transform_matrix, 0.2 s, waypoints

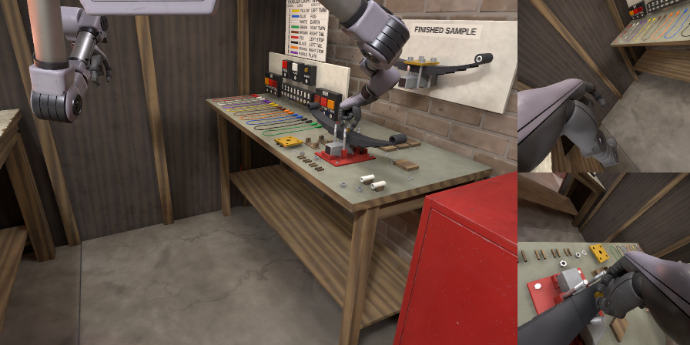R 396 -559 976, 15 -5 -99, 65 76 6, 0, tips 14 34 123, 21 55 124, 5 44 72, -11 40 64, -27 37 57. L 441 299 1143, 0 0 -100, -100 1 0, 38, tips 15 -10 115, 24 -82 117, 5 -43 74, -11 -40 66, -27 -38 59. Base. Camera -801 -149 1353, 91 -6 -41, -7 -100 -1
right matrix: -0.747 0.647 0.152 0.396 0.647 0.760 -0.052 -0.559 -0.149 0.060 -0.987 0.976; gripper: 0.000; thumb: 0.014 0.034 0.123; index: 0.021 0.055 0.124; middle: 0.005 0.044 0.072; ring: -0.011 0.040 0.064; little: -0.027 0.037 0.057
left matrix: -0.007 -1.000 0.001 0.441 -1.000 0.007 0.001 0.299 -0.001 -0.001 -1.000 1.143; gripper: 0.038; thumb: 0.015 -0.010 0.115; index: 0.024 -0.082 0.117; middle: 0.005 -0.043 0.074; ring: -0.011 -0.040 0.066; little: -0.027 -0.038 0.059
base: 0.000 0.000 0.000

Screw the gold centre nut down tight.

right matrix: -0.748 0.646 0.151 0.397 0.647 0.761 -0.049 -0.559 -0.147 0.062 -0.987 0.976; thumb: 0.019 0.063 0.110; index: 0.019 0.030 0.110; middle: 0.005 0.044 0.069; ring: -0.011 0.040 0.061; little: -0.027 0.037 0.056
left matrix: -0.007 -1.000 0.001 0.441 -1.000 0.007 0.001 0.300 -0.001 -0.001 -1.000 1.143; thumb: 0.016 -0.010 0.115
